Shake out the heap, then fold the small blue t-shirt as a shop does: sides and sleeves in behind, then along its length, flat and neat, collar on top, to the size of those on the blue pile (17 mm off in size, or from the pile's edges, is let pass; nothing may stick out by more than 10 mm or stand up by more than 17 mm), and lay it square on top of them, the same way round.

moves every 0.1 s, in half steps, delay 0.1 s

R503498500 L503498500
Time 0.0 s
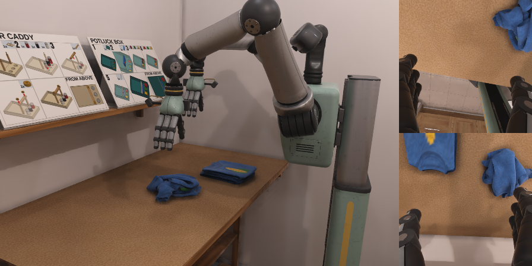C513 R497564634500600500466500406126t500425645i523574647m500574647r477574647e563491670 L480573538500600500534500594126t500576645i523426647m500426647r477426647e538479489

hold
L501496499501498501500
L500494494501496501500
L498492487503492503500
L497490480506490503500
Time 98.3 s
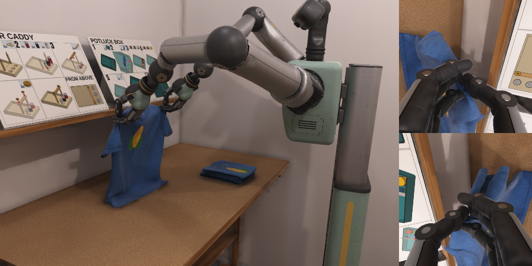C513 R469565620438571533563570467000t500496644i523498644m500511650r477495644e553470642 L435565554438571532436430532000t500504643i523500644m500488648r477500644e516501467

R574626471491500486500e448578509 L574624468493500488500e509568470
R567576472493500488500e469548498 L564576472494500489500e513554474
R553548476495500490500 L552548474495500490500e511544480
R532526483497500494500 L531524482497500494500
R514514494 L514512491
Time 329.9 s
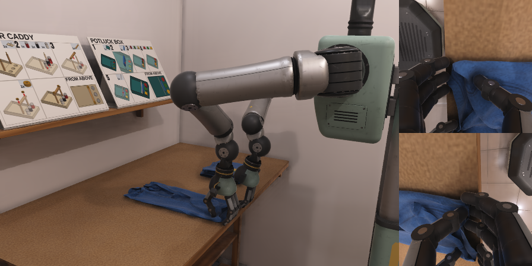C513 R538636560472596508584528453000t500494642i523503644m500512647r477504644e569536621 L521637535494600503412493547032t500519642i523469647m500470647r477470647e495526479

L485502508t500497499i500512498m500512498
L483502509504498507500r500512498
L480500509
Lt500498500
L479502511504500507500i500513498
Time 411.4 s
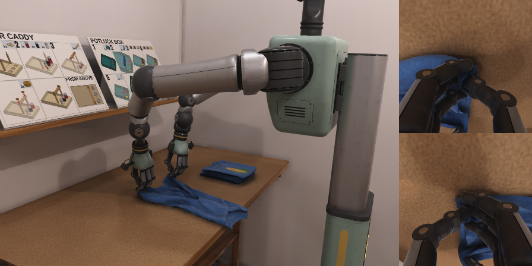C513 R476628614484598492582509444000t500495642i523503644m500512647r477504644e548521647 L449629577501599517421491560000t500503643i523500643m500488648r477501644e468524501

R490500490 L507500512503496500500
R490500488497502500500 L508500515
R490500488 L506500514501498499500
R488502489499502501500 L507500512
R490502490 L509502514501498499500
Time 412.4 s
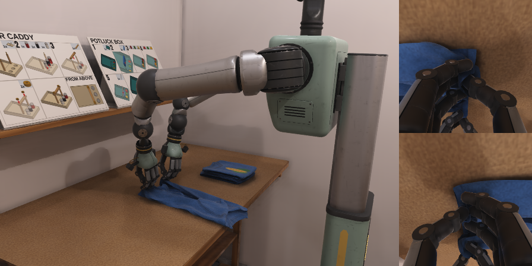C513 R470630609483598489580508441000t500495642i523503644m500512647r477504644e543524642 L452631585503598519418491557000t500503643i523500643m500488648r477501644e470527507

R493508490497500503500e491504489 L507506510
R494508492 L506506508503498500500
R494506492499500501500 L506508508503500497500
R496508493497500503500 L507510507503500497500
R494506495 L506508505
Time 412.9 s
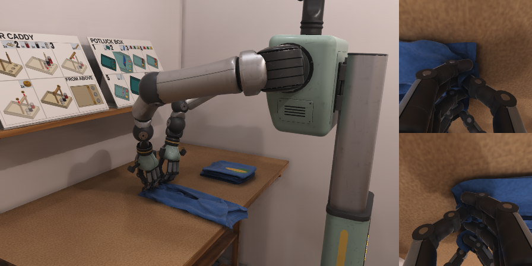C513 R467633607481597487580508440000t500496642i523503644m500512647r477504644e542525640 L453633589505597522418491557000t500503643i523500643m500488648r477501644e471529509

R498504496499500501500 L503504503
L503500500
hold
hold
hold
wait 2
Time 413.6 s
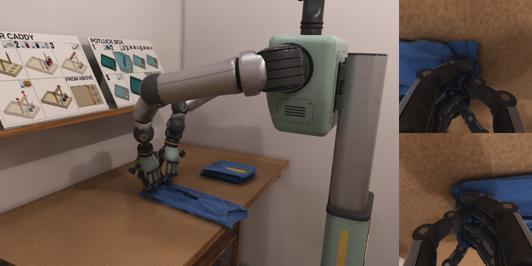C513 R467634606480597486580508440000t500496642i523503644m500512647r477504644e542526640 L454634589505597523418491556000t500503643i523500643m500488648r477501644e472530509

hold
L500498497
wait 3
Rt500505497i500501500m500491497 Lt500494497i500499501m500511496r500499500
R500500500t500501500i500503501m500494498r500503501 L503500500t500500499i500495502m500508497r500495501
Rt500495502i500506502m500497499r500506502 Lt500507502i500491503m500503498r500491502
R501498499t500493503i500506503m500498500 Lt500509502i500491502m500502498r500490502
Rt500492503r500505502 Lt500509503i500493502r500493502
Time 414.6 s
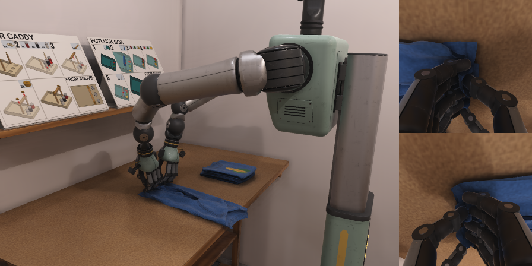C513 R466634606480597486580508440000t500494643i523506645m500512647r477506645e542527640 L454635589505597523418491556000t500505643i523496645m500488648r477496645e472530510

Rm500498500 Li500495501
Rt500495500i500504500m500502500r500504500 Lt500505501i500494501m500498500r500497501
Rt500495500i500505500m500504500r500505500 Lt500505500i500492501m500496500r500495500
Rr500504500 Li500492500
Rt500498500 Li500494500
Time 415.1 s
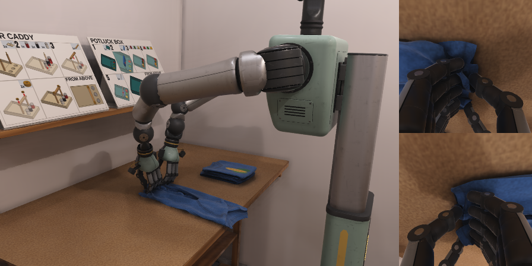C513 R466634606480597486580508440007t500487645i523511647m500511647r477511646e542527640 L454635589505597523418491556007t500513646i523489646m500489647r477489647e472530510

hold
hold
Rt500497500i500503500m500503500r500503500 Lt500503499i500495500m500496500r500497500
Rt500495500i500504500m500504500r500504500 Lt500504499i500494500r500496500
Rt500496500m500504500r500504500 Lt500504500m500496500r500496500
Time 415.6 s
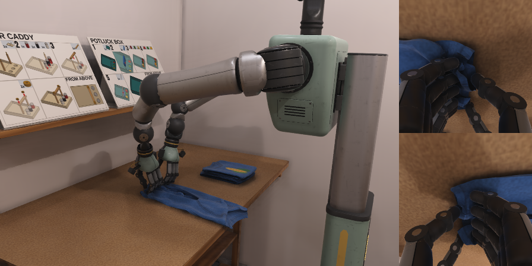C513 R466634606480597486580508440014t500484645i523515647m500515647r477515647e542527640 L454635589505597523418491556014t500517645i523482646m500485647r477485646e472530510

Li500497501
hold
Li500500501
Rt500497500i500503500m500503500r500502500 Lt500504500i500496500m500496500r500496500
R503496500t500495500i500505500m500504500r500504500 L501496499
Rr500504500 Lr500496500
Lt500502500
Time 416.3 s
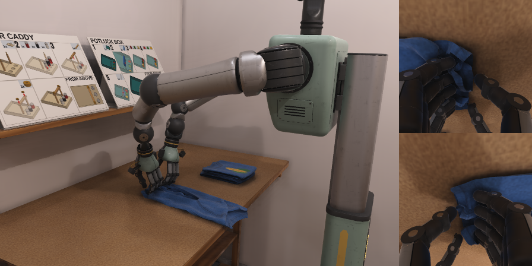C513 R466634606480597486580508440025t500478645i523521647m500521647r477520647e542526640 L454634589505597523418491556026t500523645i523476647m500478647r477479646e472530510

Li500501500
Li500502500
Rt500498500i500502500m500503500r500503500 Lt500504500i500499500m500496500r500497500
R503496500501500499500t500496500i500504500m500505500r500505500 L500496497t500505500i500497500r500496500
R504490501t500498500i500502500m500503500r500502500 L498490496497500500500t500503500i500498500m500497500r500497500
R504480504501500496500t500495500i500505500m500505500r500504500 L496480493t500505500i500496500m500495500r500495500
R507472507501500496500t500498500i500502500m500502500r500501500 L495472490496500502500t500502500i500498500m500498500r500497500
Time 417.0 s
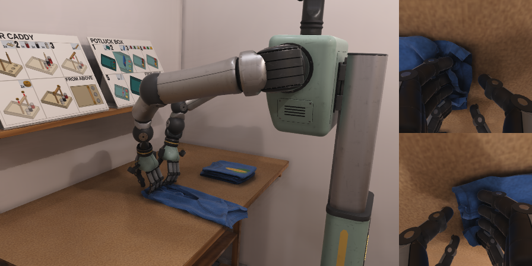C513 R467633607481597487580508440036t500473645i523526647m500526647r477526647e541526640 L453634589505597522418492556036t500528645i523474647m500474647r477474647e472529510

R509468508501500496500t500495500i500505500m500504500r500505500 L495468487496502502500t500505500i500495500m500495500r500495500
R512468508503498494500t500498500i500501500m500501500r500502500 L497466486494502500500t500502500i500498500m500498500r500498500
R514466508501498493500t500496500i500504500m500504500r500505500 L497468483491500497500t500505500i500495500m500495500r500496500
R516466507500500492500t500498500i500501500m500502500r500501500 L499468480490500496500t500502500i500498500m500498500r500498500
R519466506501500490500t500495500i500505500m500505500r500504500 L504468479491502497500t500505500i500495500m500495500r500495500
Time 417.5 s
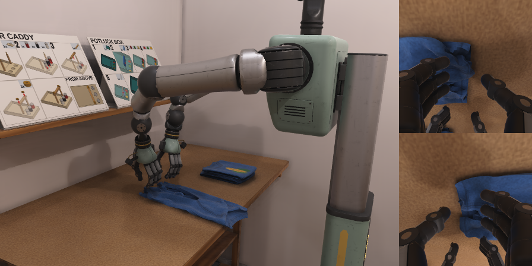C513 R469625609486598488581504441044t500468645i523530647m500530647r477530647e542520641 L451626586505598517418495557045t500532645i523469647m500469647r477469647e470524509

R519470504500498492500t500498500i500502500m500502500r500501500 L505472480493502499500t500503500i500498500m500498500r500498500
R517478499500498494500t500495500i500505500m500504500r500505500 L502476483496500499500t500505500i500495500m500495500r500495500
R511486500t500493500i500507500m500507500r500507500 L502484489496500499500t500508500i500493500m500493500r500493500
R506492500501500499500t500490500i500510500m500510500r500510500 Lt500510500i500490500m500490500r500490500
Rt500490500i500510500m500510500r500510500 Lt500509500i500491500m500492500r500491500
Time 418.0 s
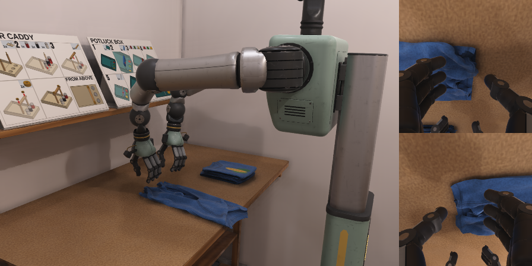C513 R473619610492599488581500442054t500463645i523536647m500535647r477535647e542516643 L452619582507599511419499558057t500538645i523463647m500463647r477463647e469520509

hold
hold
Li500499500r500499500
Lm500499500
R503500497
hold
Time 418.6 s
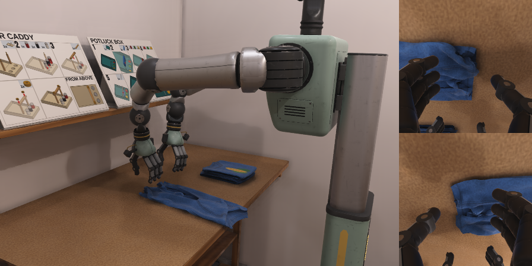C513 R473619610492599488581500442073t500454645i523545647m500545647r477545647e542516642 L452619582507599511419500558073t500546645i523455647m500455647r477455647e470519509

R503498497
hold
hold
R501510499499500499500t500501500i500499500m500499500r500499500 L501510499499500499500t500499500i500501500m500501500r500501500
R499524499498500496500t500502500 L500522500t500497500r500502500
R496538502500500494500t500501500 L499536501496500499500t500499500r500501500
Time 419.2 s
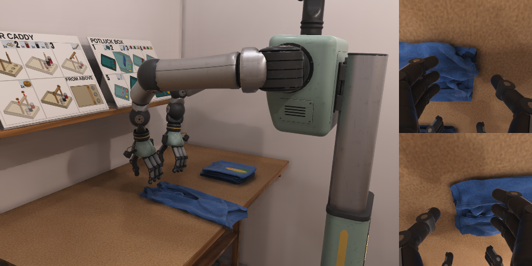C513 R473619610492599488581499442073t500454645i523545647m500545647r477545647e542517642 L452620582508599510419500558074t500546645i523455647m500455647r477455647e470520510

R492544503498500493500t500504500i500496500m500496500r500496500 L497544503494502497500t500496500i500504500m500504500r500504500
R493546502498498493500r500495500 L500544503493502496500t500496500i500505500m500505500r500505500
R494542503500498494500t500504500i500496500m500496500 L501540501494500497500t500495500i500505500r500505500
R497532503498500496500t500500499i500500499m500500499r500500499 L501532501496500499500t500499500i500501500m500501500r500501500
R499520501500500497500t500505499i500498499m500498499r500498499 L501522499t500495500i500503500m500503500r500503500
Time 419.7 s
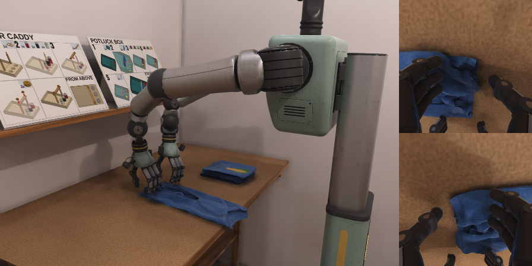C513 R471632611499599486582492443065t500458645i523541647m500541647r477540647e536524634 L451632583511599505419506559064t500542645i523460647m500460647r477460647e476527520

Rt500501500i500499500m500499500r500499500 L504508498499500499500t500499500i500501500m500501500r500501500
R501500499t500502500 L503500497t500497500i500502500m500502500r500502500
Rt500507499i500496500m500496500r500496500 L503498497t500492499i500505500m500504500r500505500
Rt500501500i500499500m500499500r500499500 Lt500499500i500501500m500501500r500501500
Rt500506500i500497500m500497500r500497500 Lt500501500
